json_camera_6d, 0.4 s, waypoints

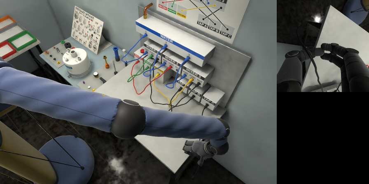R 291 332 1104, -23 37 90, -86 -51 -1, 0, tips 0 -7 157, 15 3 159, -15 3 159. Base. Camera 1961, -6 -60 -80
{"arm": {"position": [0.291, 0.332, 1.104], "rotation": [-0.461, 0.774, -0.434, -0.858, -0.514, -0.006], "gripper": 0.000, "thumb": [0.000, -0.007, 0.157], "index": [0.015, 0.003, 0.159], "middle": [-0.015, 0.003, 0.159]}, "base": [0.000, 0.000, 0.000]}

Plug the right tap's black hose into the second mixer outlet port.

{"arm": {"position": [0.331, 0.356, 1.122], "rotation": [-0.407, 0.851, -0.331, -0.906, -0.421, 0.032], "gripper": 0.000, "thumb": [0.000, -0.003, 0.155], "index": [0.015, -0.001, 0.157], "middle": [-0.015, -0.001, 0.157]}, "base": [0.000, 0.000, 0.000]}
